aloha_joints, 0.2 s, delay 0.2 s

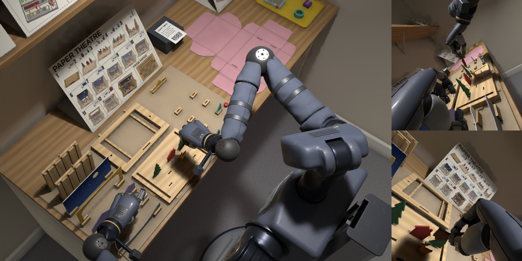R joints 97 19 -103 130 40 -106 109, 463 -40 978, 31 -14 -94, 95 -4 32, 0, tips 15 38 124, 16 52 126, 6 45 64, -10 42 57, -22 41 52. L joints 14 58 -11 107 121 -66 -64, 445 217 947, 10 -52 -85, -17 83 -53, 18, tips 17 -24 106, 17 -70 108, 6 -43 74, -10 -40 66, -22 -39 60. Torso joints 663. Base. Camera 83 539 2194, 27 -45 -85, -80 -60 7
[0.251, 1.006, -0.197, 1.872, 2.109, -1.160, -1.110, 0.19, 0.017, -0.024, 0.106, 0.017, -0.070, 0.108, 0.006, -0.043, 0.074, -0.010, -0.040, 0.066, -0.022, -0.039, 0.060, 1.699, 0.331, -1.801, 2.260, 0.698, -1.848, 1.906, 0.00, 0.015, 0.038, 0.124, 0.016, 0.052, 0.126, 0.006, 0.045, 0.064, -0.010, 0.042, 0.057, -0.022, 0.041, 0.052, 0.663, 0.000, 0.000, 0.000]

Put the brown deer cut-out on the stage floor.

[0.254, 1.005, -0.199, 1.874, 2.107, -1.159, -1.106, 0.19, 0.017, -0.024, 0.106, 0.017, -0.070, 0.108, 0.006, -0.043, 0.074, -0.010, -0.041, 0.066, -0.021, -0.039, 0.059, 1.632, -0.016, -1.952, 2.059, 0.617, -1.993, 2.087, 0.00, 0.016, 0.044, 0.122, 0.018, 0.045, 0.123, 0.006, 0.045, 0.064, -0.010, 0.041, 0.058, -0.021, 0.041, 0.052, 0.662, 0.000, 0.000, 0.000]
